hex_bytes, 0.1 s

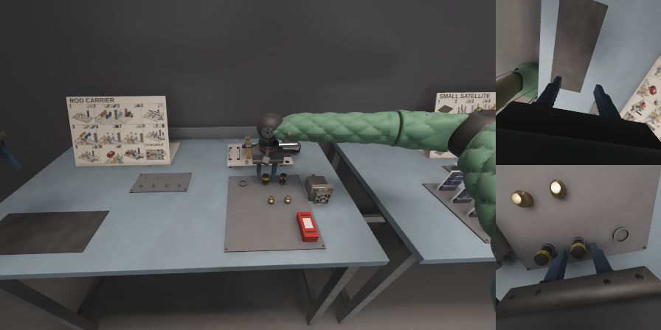R 72 496 568, 0 100 0, -100 0 -5, 44. L -635 326 378, 0 100 0, -6 0 100, 62. Base. Head 0 38. Camera 541, 0 62 79, 100 0 0

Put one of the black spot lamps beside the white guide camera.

800800800800800800F7280080080080080080070B800800800800800
